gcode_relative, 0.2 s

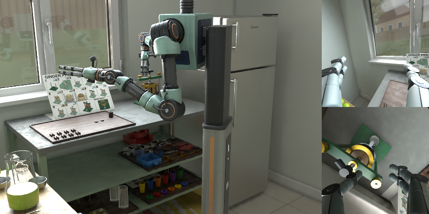R 536 -567 235, 0 0 -100, -19 98 0, 61, tips 0 -39 145, 12 39 147, -12 39 147. L 548 250 373, 100 -2 8, -1 -98 -18, 126, tips 0 75 145, 12 -74 147, -12 -74 147. Base. Camera -517 1692 650, 37 -89 -26, -92 -38 -1

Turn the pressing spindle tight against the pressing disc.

T1 G91 G1 X13.4 Y-14.4 Z-0.2 A0.0 B0.0 C0.0 S60.5
T2 G91 G1 X0.3 Y0.3 Z-0.2
